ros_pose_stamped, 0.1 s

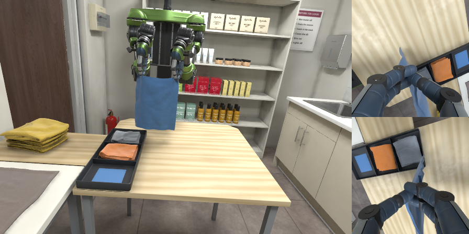R 673 -97 366, 18 -2 -98, -97 14 -18, 0, tips 0 -4 142, 12 -1 144, -12 2 146. L 691 86 362, 17 -1 -98, 87 -46 16, 0, tips 0 4 144, 12 1 145, -12 -4 146. Base. Camera 1772 58 534, -94 4 -34, 1 100 8
right_pose: {position: {x: 0.6730, y: -0.0971, z: 0.3661}, orientation: {x: -0.651, y: 0.754, z: -0.065, w: 0.062}}
right_gripper: {position: 0.0000}
right_thumb: {thumb_x: 0.0000, thumb_y: -0.0037, thumb_z: 0.1423}
right_index: {index_x: 0.0115, index_y: -0.0010, index_z: 0.1443}
right_middle: {middle_x: -0.0115, middle_y: 0.0016, middle_z: 0.1460}
left_pose: {position: {x: 0.6913, y: 0.0858, z: 0.3618}, orientation: {x: 0.851, y: 0.517, z: 0.071, w: 0.051}}
left_gripper: {position: 0.0000}
left_thumb: {thumb_x: 0.0000, thumb_y: 0.0043, thumb_z: 0.1437}
left_index: {index_x: 0.0115, index_y: 0.0011, index_z: 0.1449}
left_middle: {middle_x: -0.0115, middle_y: -0.0038, middle_z: 0.1462}
base: {forward: 0.0000, left: 0.0000, turn_left: 0.000}

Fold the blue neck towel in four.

right_pose: {position: {x: 0.6728, y: -0.0970, z: 0.3662}, orientation: {x: -0.651, y: 0.754, z: -0.064, w: 0.062}}
right_thumb: {thumb_x: 0.0000, thumb_y: 0.0145, thumb_z: 0.1310}
right_index: {index_x: 0.0115, index_y: -0.0152, index_z: 0.1361}
right_middle: {middle_x: -0.0115, middle_y: -0.0165, middle_z: 0.1355}
left_pose: {position: {x: 0.6913, y: 0.0859, z: 0.3619}, orientation: {x: 0.851, y: 0.517, z: 0.071, w: 0.051}}
left_thumb: {thumb_x: 0.0000, thumb_y: -0.0168, thumb_z: 0.1308}
left_index: {index_x: 0.0115, index_y: 0.0157, index_z: 0.1367}
left_middle: {middle_x: -0.0115, middle_y: 0.0147, middle_z: 0.1364}
